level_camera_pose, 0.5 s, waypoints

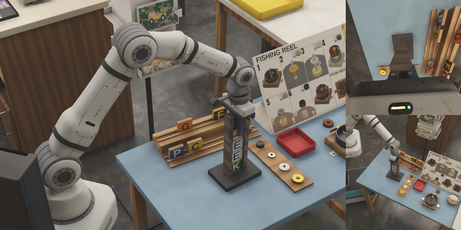R 165 1195 1410, 0 100 0, -54 0 84, 22. Base. Camera 2177, -2 63 78, 100 3 0
R541799602500600500446500584022 B500500500

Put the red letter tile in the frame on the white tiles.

R536797612
